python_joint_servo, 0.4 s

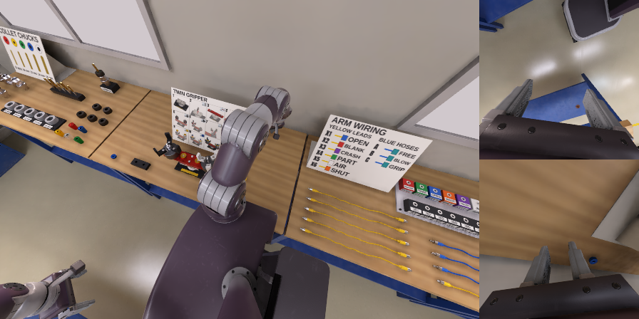R joints 99 47 44 51 27 32 -63, 35 -697 96, 21 -19 -96, 85 53 8, 34. L joints 1 15 44 97 0 24 56, 397 194 183, 0 0 -100, -84 54 0, 89. Torso joints 860. Base. Head -69 61. Camera -37 -64 868, 17 -46 -87, -93 -36 0
right.servo_j([1.726, 0.827, 0.765, 0.884, 0.477, 0.553, -1.095])
right.gripper.move(0.034)
left.servo_j([0.021, 0.256, 0.775, 1.689, 0.003, 0.421, 0.980])
left.gripper.move(0.089)
torso.move(0.860)
base.move(0.000, 0.000, 0.000)
head.move(-1.207, 1.058)

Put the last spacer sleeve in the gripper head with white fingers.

right.servo_j([1.625, 1.160, 0.581, 0.595, 0.484, 0.615, -1.217])
left.servo_j([0.025, 0.257, 0.776, 1.688, 0.003, 0.419, 0.976])
